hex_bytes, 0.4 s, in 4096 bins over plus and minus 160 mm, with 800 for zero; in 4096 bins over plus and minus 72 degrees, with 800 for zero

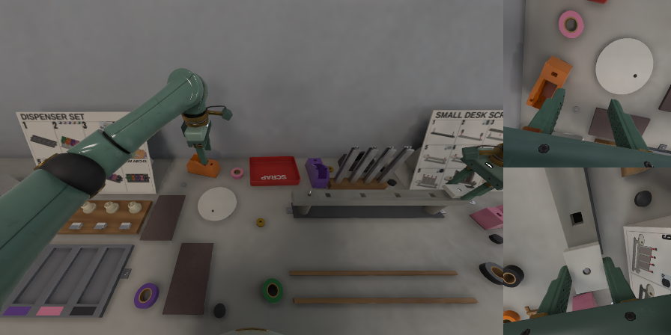R 633 417 298, 0 100 0, 0 0 100, 41. L -151 374 411, 0 100 0, 0 0 -100, 57. Base. Head 0 47. Camera 548, 0 73 68, 100 0 0

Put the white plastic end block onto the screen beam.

7FC7FE878800800800B6E8008008008008008007BA800800800800800
